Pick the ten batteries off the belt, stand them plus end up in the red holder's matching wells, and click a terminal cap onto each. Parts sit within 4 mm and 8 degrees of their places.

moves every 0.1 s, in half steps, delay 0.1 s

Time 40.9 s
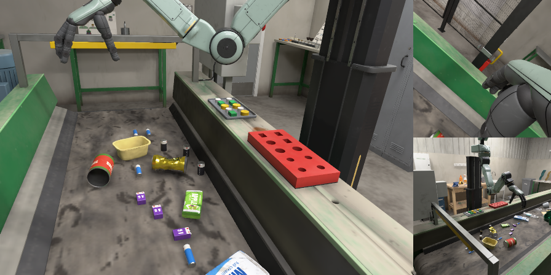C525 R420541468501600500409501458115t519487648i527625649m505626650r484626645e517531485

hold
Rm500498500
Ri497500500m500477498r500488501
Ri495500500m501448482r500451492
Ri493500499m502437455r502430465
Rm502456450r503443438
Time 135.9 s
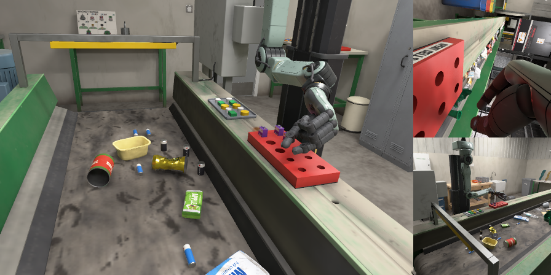C525 R552578411425553462541493409007t519538649i521575650m508553590r486549580e565549545

R440514529503520479500t500499500i500501500
R441514531503522479500t501497500i500503500
R440516530501522478500t501500500i500501500
R438516529501522478500t500497500i499503500
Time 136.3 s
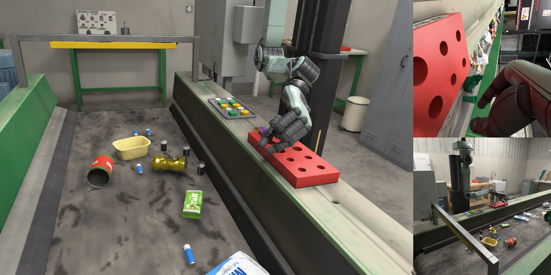C525 R537582420431569476523488403010t520536649i521577650m508553590r486549580e565549548

R437518531503522479500t500499500i500501500
R434518532500522479500t500497500i500503500
R434518532500522479500t500500499i500501500
R438518534499522481500t500498500i499503500
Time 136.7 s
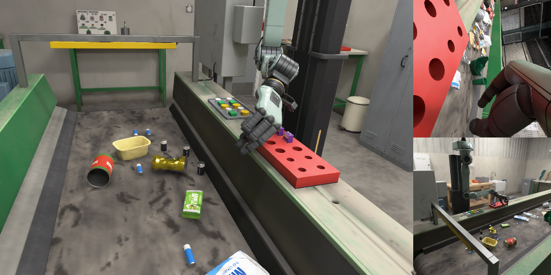C525 R525587426440579486506487401013t519534649i521579650m508553590r486549580e566549550

R437520536499524481500t500498500
R437522538499524481500
R436524540499524481500
R435526542498524483500
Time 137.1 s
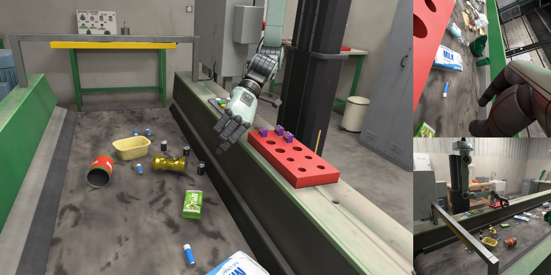C525 R511592435451587495486487402016t519532649i520581650m508553590r486549580e567549550

R434524544496524482500
R434524544496524482500
R433526545495524484500
R435524546494526485500
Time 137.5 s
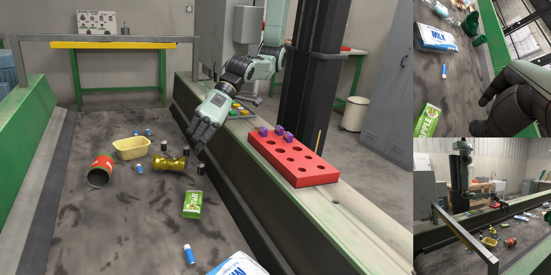C525 R497598445464593500467487407016t519532649i520581650m508553590r486549580e568549550

R438522546494526485500
R440526546494524485500
R436528549494524485500
R435528551493526484500
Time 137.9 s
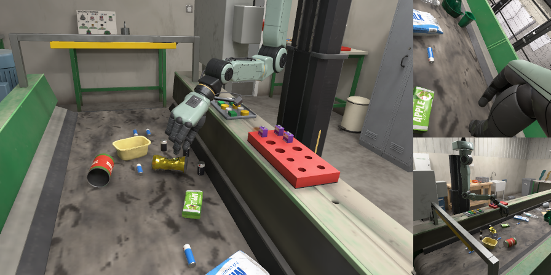C525 R481605457478598500446488417016t519532649i520581650m508553590r486549580e567549547

R435526551493526484500
R435526551492526486500
R438526550492524486500
R443528553492524486500
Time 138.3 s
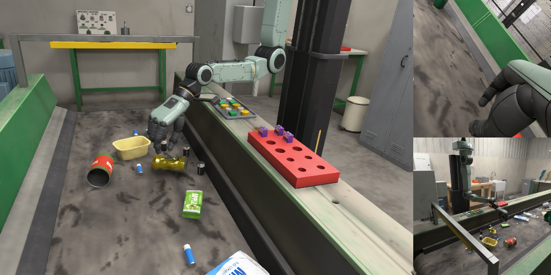C525 R469610467489599497431490428016t519532649i520581650m508553590r486549580e563549544

R444528551491526488500
R447530553491526488500
R447532553489524487500
R446534555489524487500
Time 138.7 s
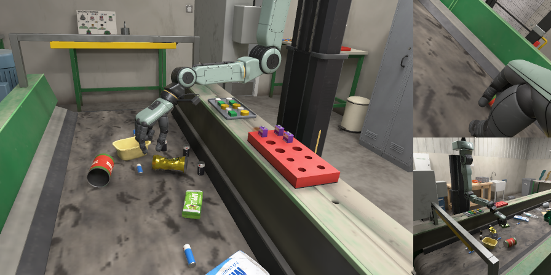C525 R456618480500599488416494446016t519532649i520581650m508553590r486549580e558549542

R448534556491524488500
R455536553491524488500
R462540548491522488500
R473540540493518492500
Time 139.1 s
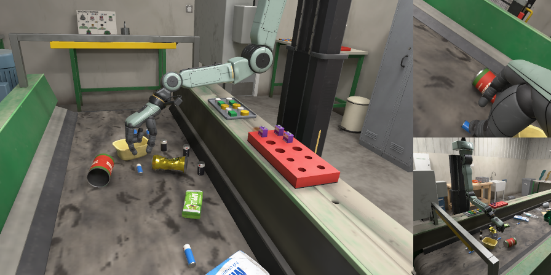C525 R448626490507598481409498460016t519532649i520581650m508553590r486549580e549548541

R480536532496514495500
R488534521497510496500
R494532510
R498530503500502500500
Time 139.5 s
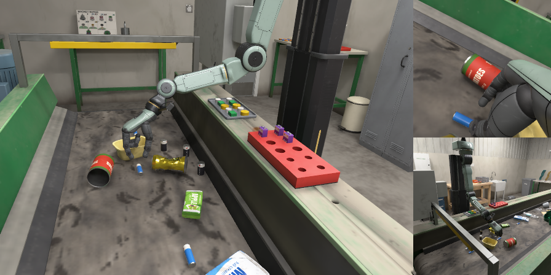C525 R445634495509597477406501467016t519532649i520581650m508553590r486549580e545547540

R500528500
R500530500
R499532502
R499528502
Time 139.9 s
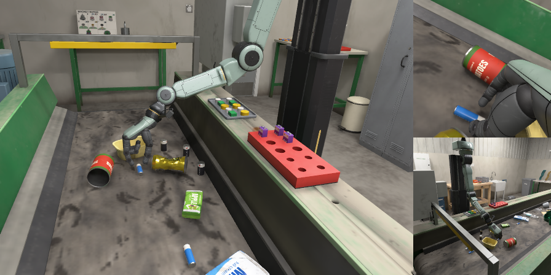C525 R444641495509597477406501467016t519532649i520581650m508553590r486549580e541546540

R500520500
R500514500
R502510501
hold
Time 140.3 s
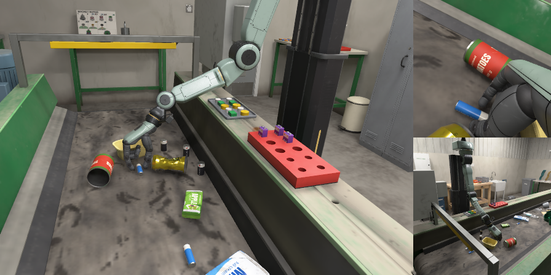C525 R444644495508597477406500467016t519532649i520581650m508553590r486549580e539546539

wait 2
Rt500502500i501498500
Rt500506500i501494500
hold
Rt500506500i500494500
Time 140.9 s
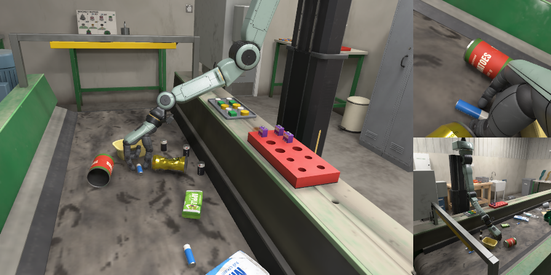C525 R445644495509597477406501467010t520535649i521576650m508553590r486549580e539546539

Rt499505500i500494500
Rt499506500i500494500
Rt500507499i501494500
Rt500505498i501496498
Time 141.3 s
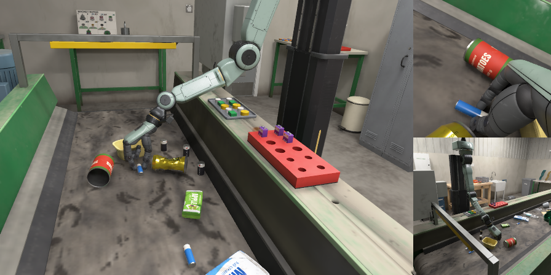C525 R444644495509597477406501467005t520538650i521571651m508553590r486549580e539546539

Rt501511496i502489496m500499497r500500497
Rt501517494i503483493m500499496r500500496
Rt501520494i503482494
Rm500500496r500500497
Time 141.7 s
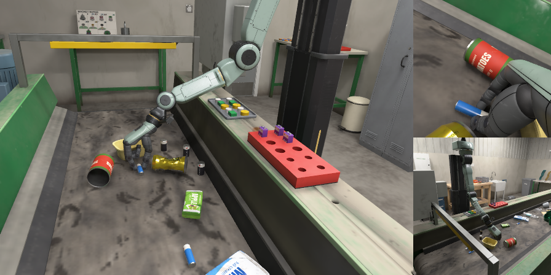C525 R445644495509597477406501467002t520540649i522570650m508552586r486549576e539546539

Rm500500496r500500497
Rm500500496r500500497
Rt502518494m500500496r500501497
Rm500500496r500501497
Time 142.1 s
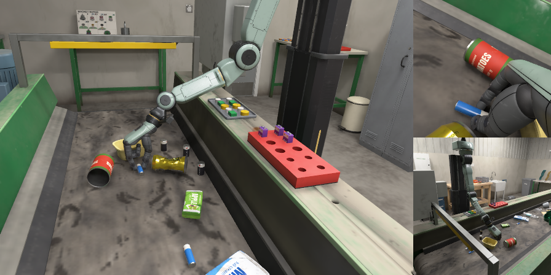C525 R444644495508597477406501467002t520540649i522570650m508552581r486549573e539546539

hold
Rm500501497r500501497
R498498499
R498494499
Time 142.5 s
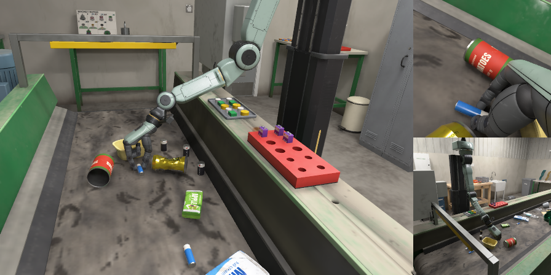C525 R444644495508597477406500467003t520540649i522570650m508553577r486550569e539546539

R500490500t502513497i502488496m500501498r500501498
R502488501t502508498i501492497
R501484503r500501499
R501480503
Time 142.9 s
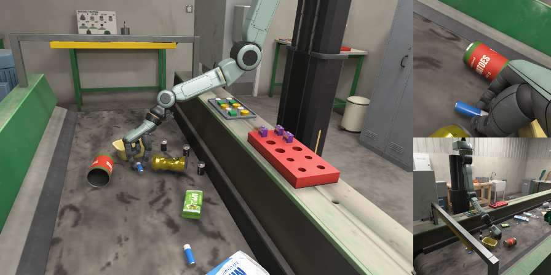C525 R444641495508597477406500467004t520539649i522571650m508554575r486552567e541546540

R499478502
R500480500
R500488500
hold
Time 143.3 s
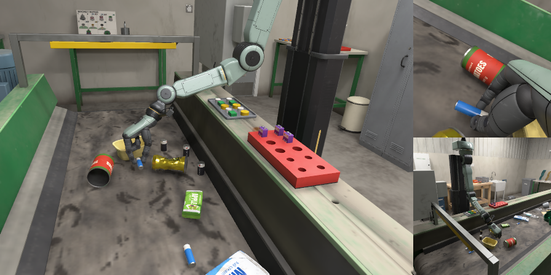C525 R444637496508597477406500467004t520539649i522571650m508554575r486552567e543547540

hold
R499494497
R501484494502498501500
R503472486503494504500
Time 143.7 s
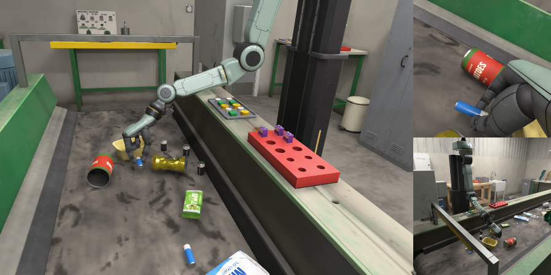C525 R444636495508597478406500467004t520539649i522571650m508554575r486552567e544547540

R505462478503492506500
R510454466506488510500
R514452458509484512500
R524452449510480515500t501510497i501491497
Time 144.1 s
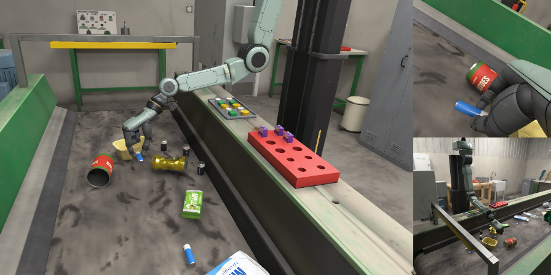C525 R446626488503599483409495458004t520539649i522571650m508554575r486552567e549548540

R531452444510478515500t501512497i501489497
R539458446510478515500t501510497i501491497
R542460446509478517500t502511497i502489497
R547464444509476517500t502513496i502487496
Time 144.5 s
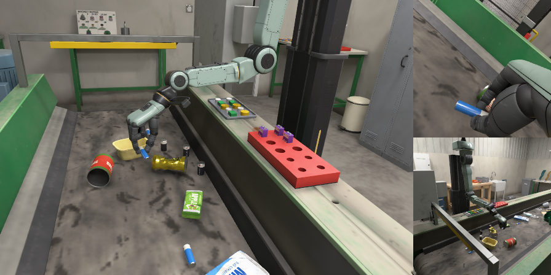C525 R454616476492599491419488443004t520539649i521571650m508554575r486552567e557549541

R551466446512476516500t502515495i502485495
R554466448512478516500t502517495i502484494
R558466450509476517500t503518494i503482493
R560466451509476517500
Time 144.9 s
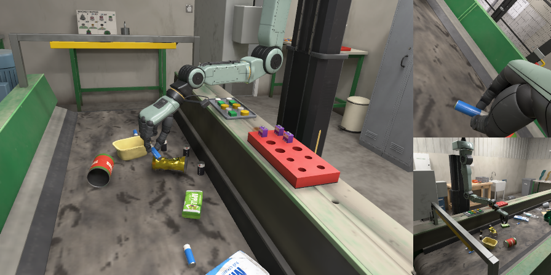C525 R466608465479598498433484428003t520540649i521570650m508554575r486552567e563549543

R563466453509476517500
R560466454507476516500i503483494
R560468454507476516500
R562468454507476516500
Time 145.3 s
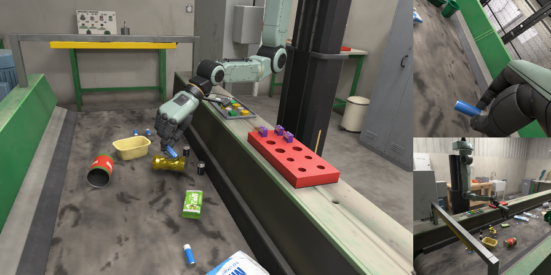C525 R479600454466594500449482416003t520540649i522570650m508554575r486552567e567549547

R565468454507476516500
R564470455506478517500
R564470455505478519500
R567468457504476518500
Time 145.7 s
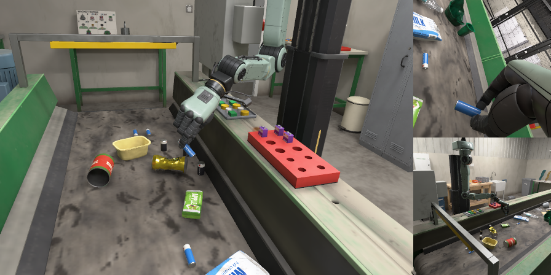C525 R493593444453588498467481407003t520540649i522570650m508554575r486552567e568549550

R569468458504476518500
R566472459504476518500
R564474460504476518500
R564474460503478520500
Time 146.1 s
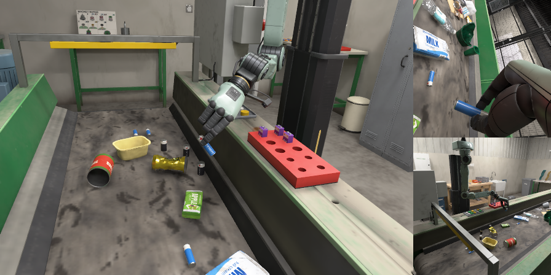C525 R507586435441580491488481403003t520540649i522570650m508554575r486552567e567549552

R564474460503478520500
R566474464503478520500t502515496i502485495
R568474465502478522500t502517495i502483494
R568476465500478521500t502515496i502485495
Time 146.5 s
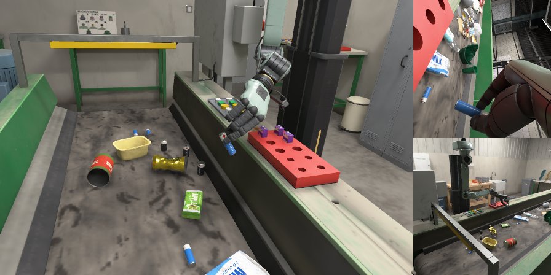C525 R522579426430569482507482402003t520540649i521570650m508554575r486552567e566549552

R567478466500478521500t502514496i502487495
R569478467500478521500t502512497i502488496
R570476468500478521500t502510497i502490497
R569478470499480522500t502512496i502488496
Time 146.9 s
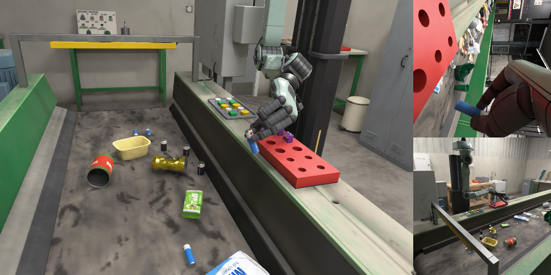C525 R537573418423557470526485405004t521539649i522570650m508554575r486552567e565549550

R568484472499480522500t502514496i502486496
R570488473499480522500t501512497i501488496
R568490472499480522500t501510498i501490497
R564496476499482518500t501508498i501492497
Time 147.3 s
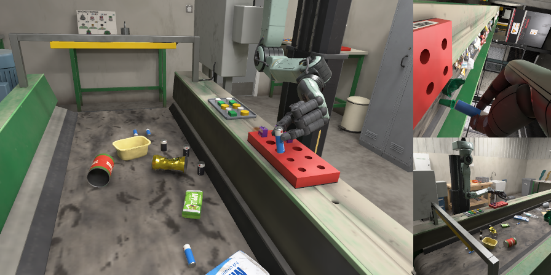C525 R553570411420542458543491410004t521539649i521570650m508554575r486552567e565549546

R556500481498486515500
R542508487500490512500
R527516492501492507500
R514522496
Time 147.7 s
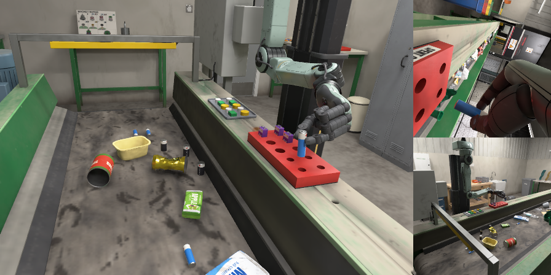C525 R563571408420534451550495414004t521539649i521570650m508554575r486552567e565549543

R505526498499498502500
R503526499
R502522501
R502516501
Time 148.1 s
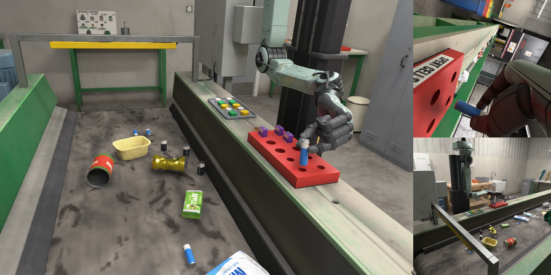C525 R564576407420533450551495414004t521539649i521570650m508554575r486552567e566549543

R500510500
hold
hold
R499500502
hold
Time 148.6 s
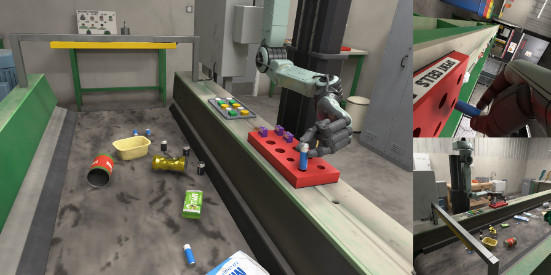C525 R564578407420533450551495414004t521539649i521570650m508554575r486552567e566549543

hold
hold
R499502497508498498500
R500504496513498498500
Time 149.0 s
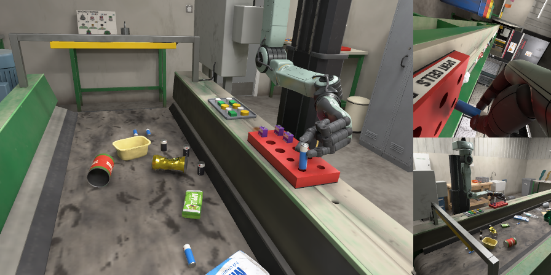C525 R564578407421535451552497415004t521539649i521570650m508554575r486552567e566549543

R501504498508498498500t500510497i501491497
R502506501t500509498i501492498
R500504500
R498500499t501509498
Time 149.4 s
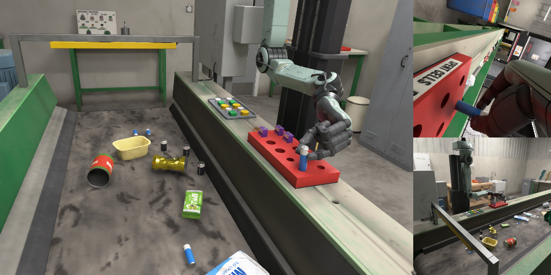C525 R564579407421538451553499415004t520539649i521571650m508554575r486552567e566549542

R497500498499500502500
R498502499498500503500
R502504501497500505500
R504504505496500507500
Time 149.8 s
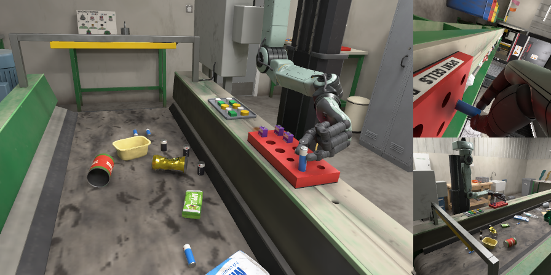C525 R564580407420534451553500415004t520540649i521571650m508554575r486552567e566549542

R504506505493500508500
R503508502493500508500
R502506501496500507500
hold
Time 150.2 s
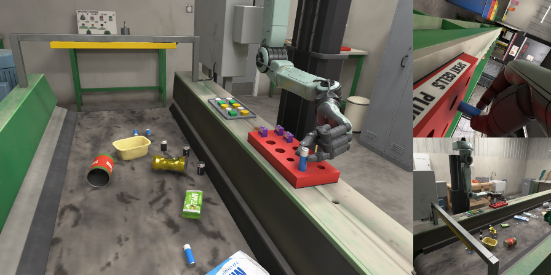C525 R564581407419529449552499415004t520540649i521571650m508554575r486552567e566549542

hold
R502502501
R503506502
R502508501499500502500
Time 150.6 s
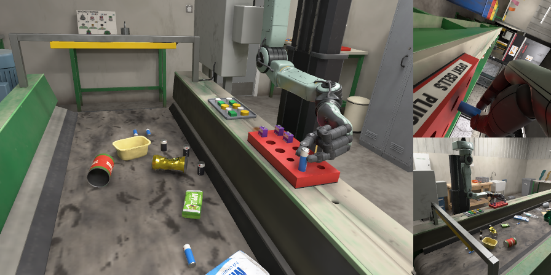C525 R565582408418528449553499415004t520540649i521571650m508554575r486552567e566549542

R500508500
R502510501499500502500
R502510501499500502500
R500506500499500502500
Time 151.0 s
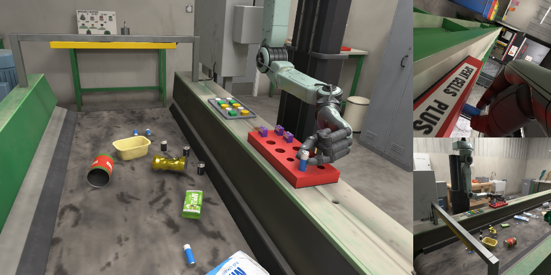C525 R565584408418526449552499415004t520540649i521571650m508554575r486552567e566549542

R500504500
hold
hold
hold
R499500502t501504499i501495499
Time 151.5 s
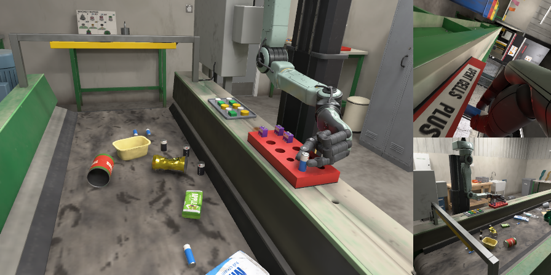C525 R565584408418526449552499415004t520540649i521571650m508554575r486552567e566549542

Rt501500500i500499500
Rt500499500i500501500
hold
Rt500499500i500501500
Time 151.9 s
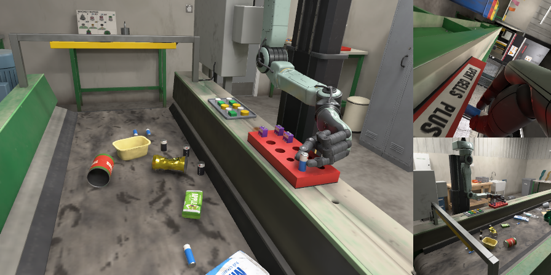C525 R565584408418526449552499415006t521538649i521572651m508554575r486552567e566549542

Ri500501500
Rt499495500i499505500m500500501r500500501
Rt499493499i499508499m500500502r500498506
Rt499493499i499509499m500498508
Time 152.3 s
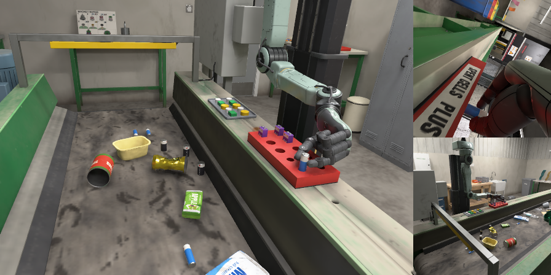C525 R565584408418526449552499415013t520534649i521577650m508554576r486551569e566549542

Rm500498510r500499506
Rm500500506r500499506
Rm499501504r500499506
R500498500i500499500m499499504r500499504
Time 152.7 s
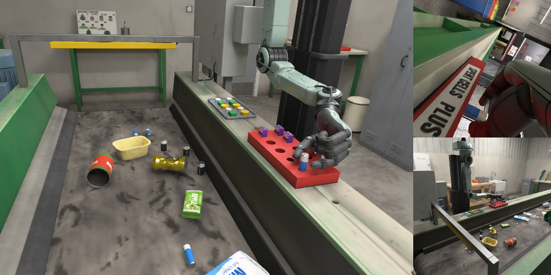C525 R565584408418526449552499415019t520530648i520583650m508553585r486549578e566549542

R502494501m500499504
R507486504t500501500m500500503
R510478508
R511472509
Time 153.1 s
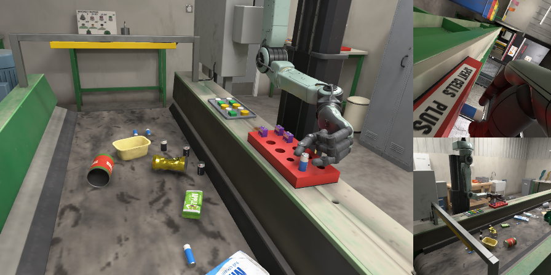C525 R566581409418526449553499415018t520530648i520582650m508552589r486548579e566549543

R512472507
R511478504
hold
R501498498
